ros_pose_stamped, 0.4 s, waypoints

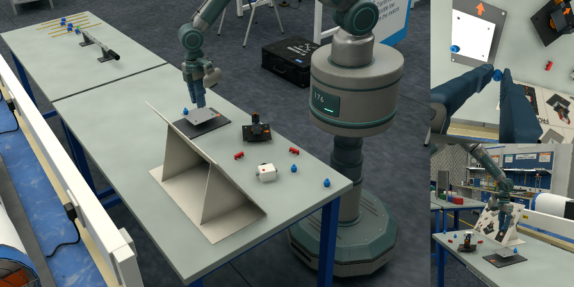R 608 -175 150, 0 4 -100, 0 100 4, 18. Base. Camera 1262 1044 915, -41 -72 -56, -83 55 -9
pose: {position: {x: 0.6082, y: -0.1750, z: 0.1501}, orientation: {x: 0.001, y: -1.000, z: -0.020, w: 0.001}}
gripper: {position: 0.0182}
base: {forward: 0.0000, left: 0.0000, turn_left: 0.000}

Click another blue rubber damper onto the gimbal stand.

pose: {position: {x: 0.6054, y: -0.2240, z: 0.1052}, orientation: {x: 0.001, y: -1.000, z: -0.018, w: 0.001}}
gripper: {position: 0.0096}
base: {forward: 0.0000, left: -0.0001, turn_left: 0.000}
